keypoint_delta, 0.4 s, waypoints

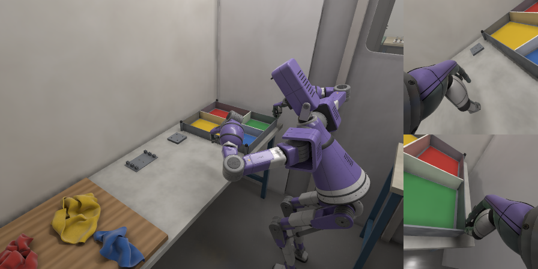R 543 877 1670, 0 100 1, -49 -1 87, 11, tips 15 34 124, 21 60 125, 4 60 125, -12 54 122. L 75 797 1197, 0 100 0, 82 0 -57, 39, tips 15 -10 124, 15 -84 125, 6 -44 74, -10 -40 66. Base. Camera 1760, -1 52 85, 100 2 0

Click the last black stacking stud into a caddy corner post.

R498498501497499508507500489t503526489i499484494m501491497r500500500 L500500502496500502503500496t500500500i500502500m500500500r500500499 B501500500
